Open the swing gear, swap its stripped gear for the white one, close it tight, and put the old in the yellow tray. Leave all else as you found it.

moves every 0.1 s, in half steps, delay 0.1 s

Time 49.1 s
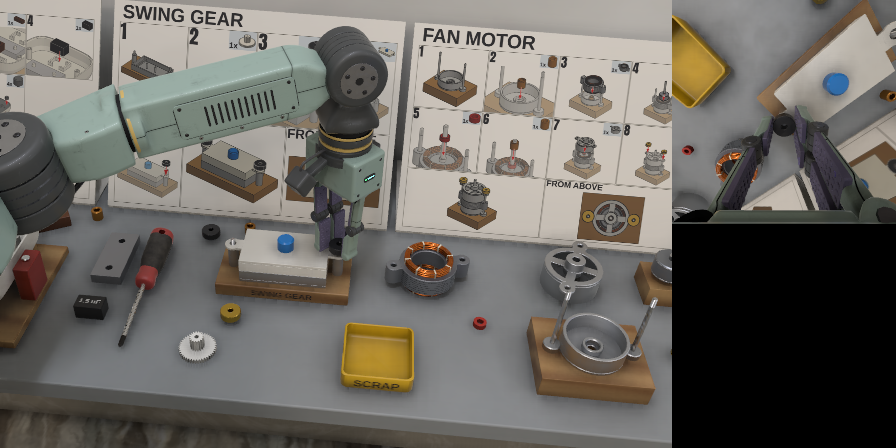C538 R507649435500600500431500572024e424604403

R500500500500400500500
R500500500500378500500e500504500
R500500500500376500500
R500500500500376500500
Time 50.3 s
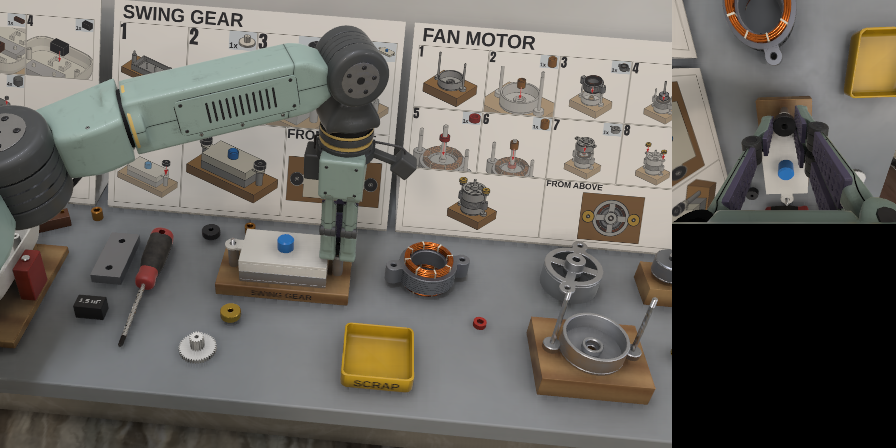C538 R507649436500600500499500400024e424602402

R500500500500376500500
R500500500500376500500
R500500500500376500500
R500500500500376500500
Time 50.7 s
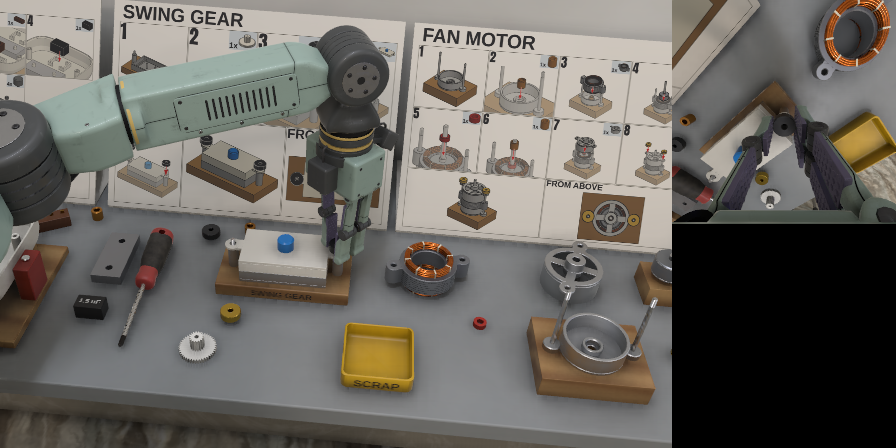C538 R507649435500600500577500436024e424600402

R500500500500376500500
R500500500500376500500
R500500500500378500500
R500500500500376500500
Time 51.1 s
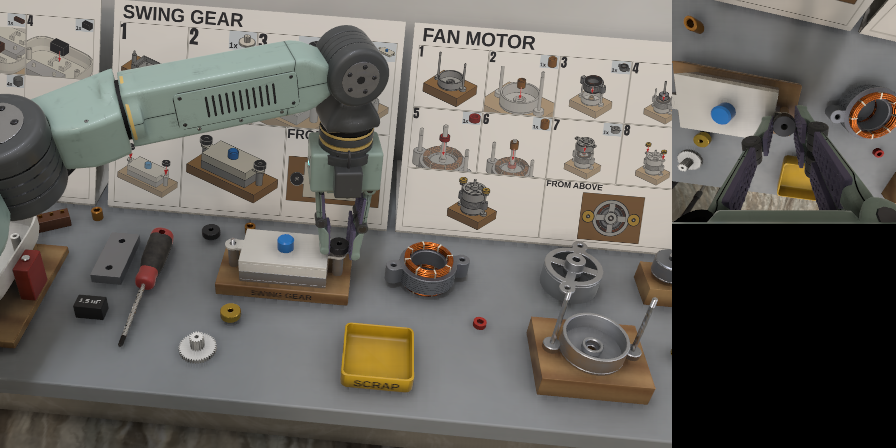C538 R507649435500600500598500521024e424598401

R500500500500374500500
R500500500500374500500
R500500500500386500514
R500500500500426500510
